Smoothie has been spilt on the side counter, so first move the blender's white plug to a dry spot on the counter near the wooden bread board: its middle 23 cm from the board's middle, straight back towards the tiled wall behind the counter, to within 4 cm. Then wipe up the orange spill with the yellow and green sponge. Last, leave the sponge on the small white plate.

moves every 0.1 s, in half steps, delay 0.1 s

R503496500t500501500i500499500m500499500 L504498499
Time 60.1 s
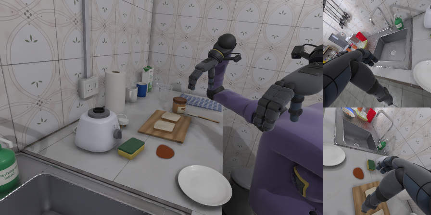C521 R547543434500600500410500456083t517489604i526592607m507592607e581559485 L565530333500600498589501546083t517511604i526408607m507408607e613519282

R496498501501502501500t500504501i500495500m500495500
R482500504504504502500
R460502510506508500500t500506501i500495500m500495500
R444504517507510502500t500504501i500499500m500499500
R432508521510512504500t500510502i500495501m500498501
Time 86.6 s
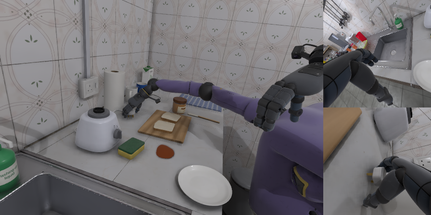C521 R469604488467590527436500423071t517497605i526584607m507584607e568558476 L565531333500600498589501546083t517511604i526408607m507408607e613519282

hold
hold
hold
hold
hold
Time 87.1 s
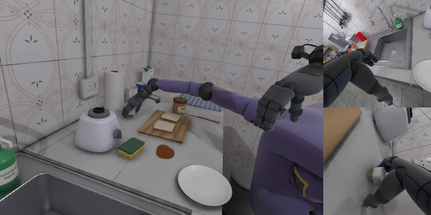C521 R469604488467590527436500423071t517497605i526584607m507584607e568558476 L565531333500600498589501546083t517511604i526408607m507408607e613519282

hold
hold
hold
hold
hold
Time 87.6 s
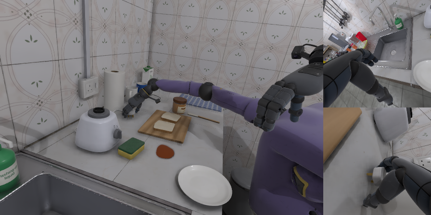C521 R469604488467590527436500423071t517497605i526584607m507584607e568558476 L565531333500600498589501546083t517511604i526408607m507408607e613519282

hold
hold
hold
hold
hold
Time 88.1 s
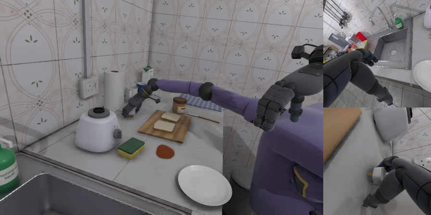C521 R469604488467590527436500423071t517497605i526584607m507584607e568558476 L565531333500600498589501546083t517511604i526408607m507408607e613519282

hold
hold
hold
hold
hold
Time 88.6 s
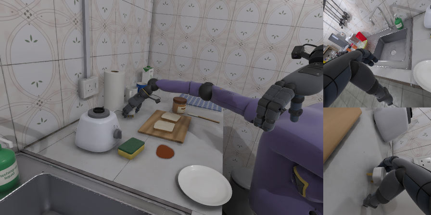C521 R469604488467590527436500423071t517497605i526584607m507584607e568558476 L565531333500600498589501546083t517511604i526408607m507408607e613519282

hold
hold
hold
hold
hold
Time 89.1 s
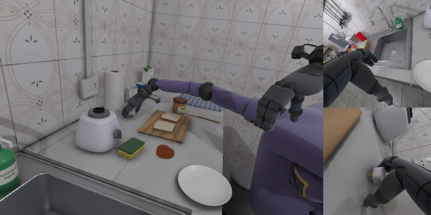C521 R469604488467590527436500423071t517497605i526584607m507584607e568558476 L565531333500600498589501546083t517511604i526408607m507408607e613519282

hold
hold
hold
hold
hold
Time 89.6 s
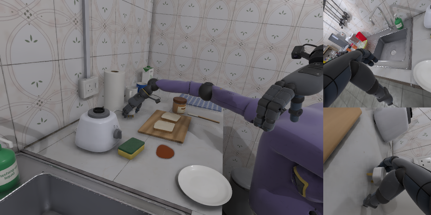C521 R469604488467590527436500423071t517497605i526584607m507584607e568558476 L565531333500600498589501546083t517511604i526408607m507408607e613519282

hold
hold
hold
hold
hold
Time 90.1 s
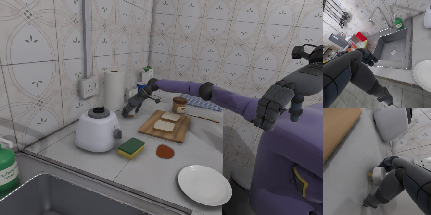C521 R469604488467590527436500423071t517497605i526584607m507584607e568558476 L565531333500600498589501546083t517511604i526408607m507408607e613519282

hold
hold
hold
hold
hold
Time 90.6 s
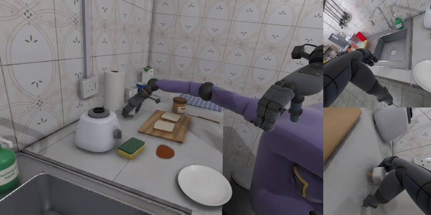C521 R469604488467590527436500423071t517497605i526584607m507584607e568558476 L565531333500600498589501546083t517511604i526408607m507408607e613519282

hold
hold
hold
R503496497t500498500i500502500m500502500
R502496496500502500500t500495500i500504500m500505500
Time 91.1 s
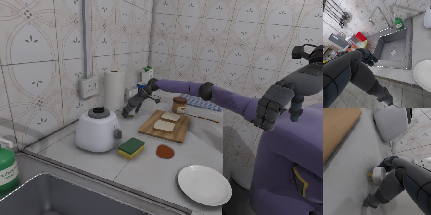C521 R469604488467590527436499423072t517497605i526584607m507584607e568558476 L565530333500600498589501546083t517511604i526408607m507408607e613519282

R500494494500504500500t500496500m500506500
R500494494t500496499i500505500m500507500
R500494494500504500500m500506500
R500496494t500497499i500503500m500506499
R500494494500504500500m500503500
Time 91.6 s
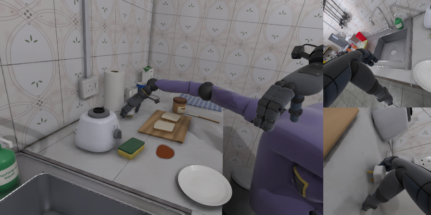C521 R468604487468590528433500425083t516491605i526592607m507592607e567557476 L565531333500600498589501546083t517511604i526408607m507408607e613519282

R500494494500504500500m500501500
R500494494500504500500m500499500
R500496494
R500496494500504500500
R500496494
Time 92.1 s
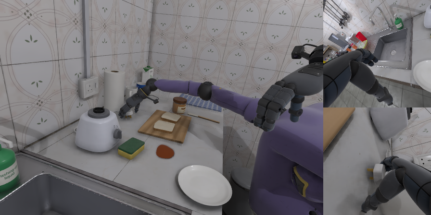C521 R467604486469590529431500427083t516489604i526592606m507592606e567557475 L565531333500600498589501546083t517511604i526408607m507408607e613519282

hold
hold
hold
hold
hold
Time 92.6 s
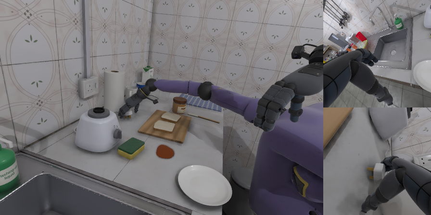C521 R467604485469590530430500428083t516489604i526592606m507592606e566557475 L565531333500600498589501546083t517511604i526408607m507408607e613519282

hold
hold
hold
hold
hold
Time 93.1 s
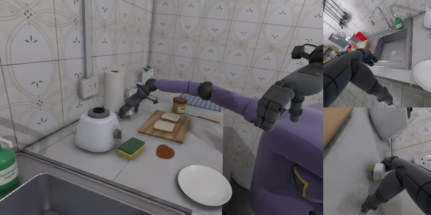C521 R467604485469590530430500428083t516489604i526592606m507592606e566557475 L565531333500600498589501546083t517511604i526408607m507408607e613519282

hold
hold
hold
hold
hold
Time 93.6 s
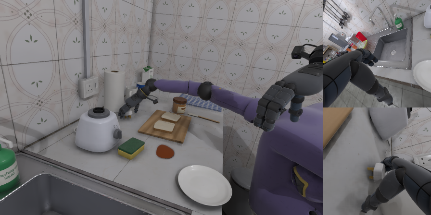C521 R467604485469590530430500428083t516489604i526592606m507592606e566557475 L565531333500600498589501546083t517511604i526408607m507408607e613519282

hold
hold
hold
hold
hold
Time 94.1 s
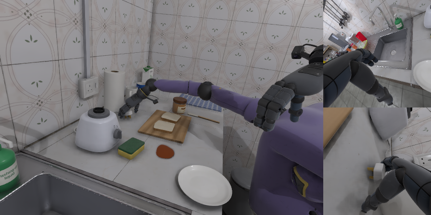C521 R467604485469590530430500428083t516489604i526592606m507592606e566557475 L565531333500600498589501546083t517511604i526408607m507408607e613519282

hold
hold
hold
R502494490500506500500
R498494483500510500500
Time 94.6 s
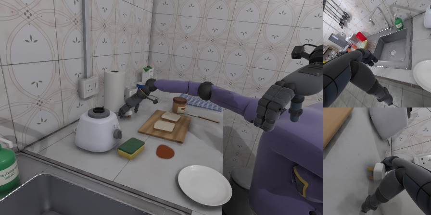C521 R466604485470590530429500429083t516489604i526592606m507592606e567556475 L565531333500600498589501546083t517511604i526408607m507408607e613519282

R498492480500512500500
R499492482500512500500
R502492482500512500500
R502492482499512501500
R502490482499512501500
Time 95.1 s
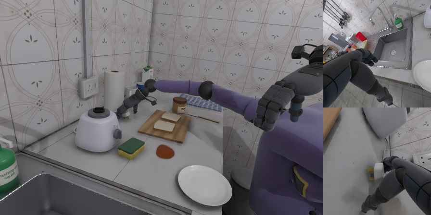C521 R465603480473591533422500438083t516489604i526592606m507592606e568556476 L565531333500600498589501546083t517511604i526408607m507408607e613519282

R502488482500510500500
R502482482499510501500
R505476482497510503500
R506470483497510503500
R506464483499510501500
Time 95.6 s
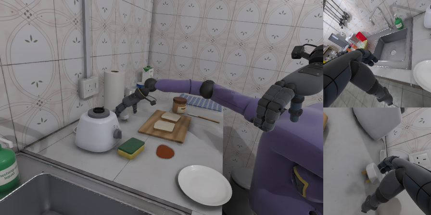C521 R465600476475591534416498445083t516489604i526592606m507592606e568555476 L565531333500600498589501546083t517511604i526408607m507408607e613519282

R506460480499510501500
R506458480497510503500
R507462485496508501500
R509466486494508503500
R509458480493510504500
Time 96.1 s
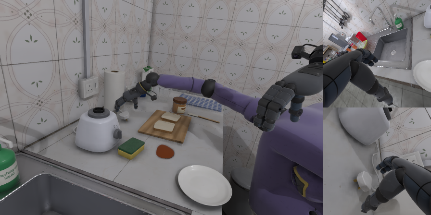C521 R466589472477592533411494454083t516489604i526592606m507592606e570553478 L565531333500600498589501546083t517511604i526408607m507408607e613519282

R512448475490514504500
R513438468487516504500
R514436465486518505500
R514442462484520507500
R514452459484522507500
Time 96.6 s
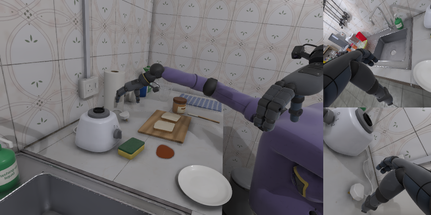C521 R468576464477594526406486468083t516489604i526592606m507592606e571552478 L565530333500600498589501546083t517511604i526408607m507408607e613519282

R515460455488522508500
R515464452490522510500
R515468449490522510500
R515470447488522508500
R515472447488522508500
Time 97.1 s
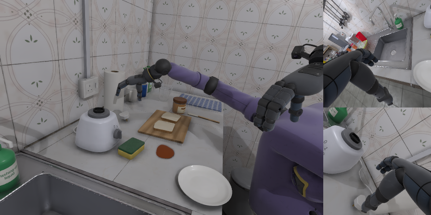C521 R471567452474594521403476490083t516489604i526592606m507592606e572550478 L565531333500600498589501546083t517511604i526408607m507408607e613519282

R514474448490522510500
R514476445490522510500
R517480442491522508500
R517484445491520508500
R515488449493518507500
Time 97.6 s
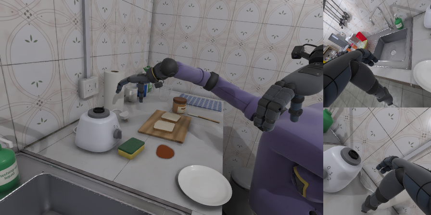C521 R475561437470594518406468512083t516489604i526592606m507592606e569544475 L565531333500600498589501546083t517511604i526408607m507408607e613519282

R511492462494514506500
R509494475496510504500
R507496487
hold
hold
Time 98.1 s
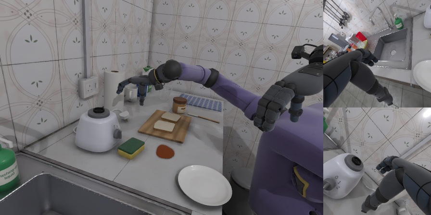C521 R476560430469593517409465523083t516489604i526592606m507592606e567539471 L565531333500600498589501546083t517511604i526408607m507408607e613519282

hold
hold
R501496499
R500496500
hold
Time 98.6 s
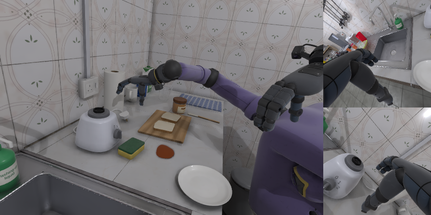C521 R476560430469593517409465523083t516489604i526592606m507592606e566539471 L565531333500600498589501546083t517511604i526408607m507408607e613519282

hold
hold
Rt508504502i500502500m500502500
Rt533524501i500512497m500512497
Rt549550489i500523491m500523491
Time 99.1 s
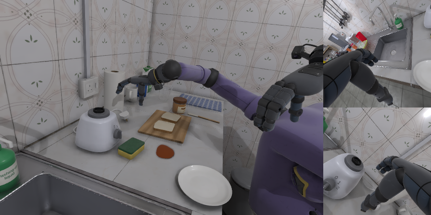C521 R476560430469593517409465522083t528495606i526596606m507596606e566539471 L565531333500600498589501546083t517511604i526408607m507408607e613519282

Rt541571471i500530483m500530483
Rt508576460i500525482m500525482
Rt486555468i500513489m500513489
Ri500507493m500507493
Rt490508496i500499501m500499501
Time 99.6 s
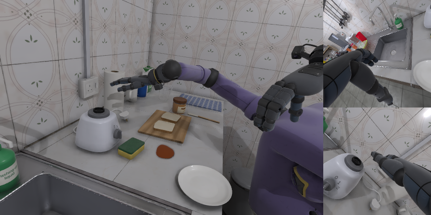C521 R476560430469593517409465522029t561582566i526627588m507627588e566539471 L565531333500600498589501546083t517511604i526408607m507408607e613519282

Rt493502500i500480516m500480516
Rt495499503i500446527m500446527
Rt492498502i500426518m500426518
Rt494498502i500435504m500435504
Ri500461495m500461495
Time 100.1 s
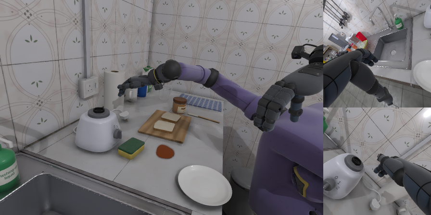C521 R476560430469593517409465522000t546585567i526558612m507558612e566539471 L565531333500600498589501546083t517511604i526408607m507408607e613519282

Rt498499500i500484495m500484495
Ri500494498m500494498
hold
R503496492501498499500
R500498480504496499500e489492486
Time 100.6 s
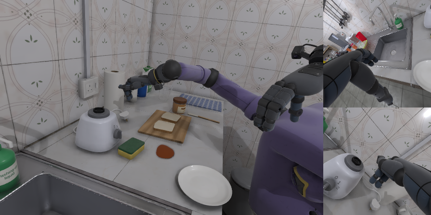C521 R476560430469593517409465522000t544584567i526541607m507541607e566539471 L565531333500600498589501546083t517511604i526408607m507408607e613519282

R499498465510494499500e481484474
R498500452516492496500e475476463
R496502440518490496500
R490506432523488495500
R486508430524488493500
